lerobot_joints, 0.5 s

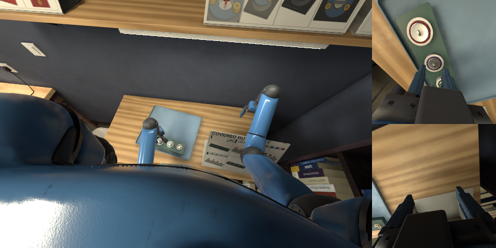R joints 7 26 88 0 -114 -7, 575 -277 211, 0 0 -100, 0 -100 0, 94. L joints 12 -17 117 0 -100 42, 327 265 90, 0 0 -100, 81 -59 0, 37. Torso joints 806. Base. Camera 91 16 892, 44 11 -89, 25 -97 0
{"right_j1.pos": 7.1, "right_j2.pos": 26.1, "right_j3.pos": 87.6, "right_j4.pos": 0.0, "right_j5.pos": -113.8, "right_j6.pos": -7.1, "right_grip.pos": 100, "left_j1.pos": 11.5, "left_j2.pos": -16.6, "left_j3.pos": 117.1, "left_j4.pos": 0.2, "left_j5.pos": -100.3, "left_j6.pos": 42.3, "left_grip.pos": 39, "t1.pos": 806.0, "forward.pos": 0.0, "left.pos": 0.0, "turn_left.pos": 0.0}

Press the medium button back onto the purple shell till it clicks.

{"right_j1.pos": 7.1, "right_j2.pos": 26.1, "right_j3.pos": 87.6, "right_j4.pos": 0.0, "right_j5.pos": -113.8, "right_j6.pos": -7.1, "right_grip.pos": 100, "left_j1.pos": 11.0, "left_j2.pos": -16.9, "left_j3.pos": 120.0, "left_j4.pos": -0.2, "left_j5.pos": -102.8, "left_j6.pos": 26.9, "left_grip.pos": 100, "t1.pos": 806.0, "forward.pos": -0.1, "left.pos": 0.0, "turn_left.pos": 0.0}
